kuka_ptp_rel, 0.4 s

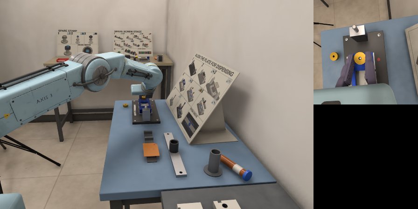R joints 40 74 4 36 24 51 100, 746 -444 61, 68 5 -74, 8 -100 0, 24. Torso joints 543. Camera -252 -386 436, 92 -10 -39, -10 -99 2

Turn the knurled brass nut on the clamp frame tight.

PTP_REL {A1 -5.25, A2 -7.03, A3 -6.73, A4 15.96, A5 9.14, A6 -21.43, A7 20.21}
GRIP(0.0)
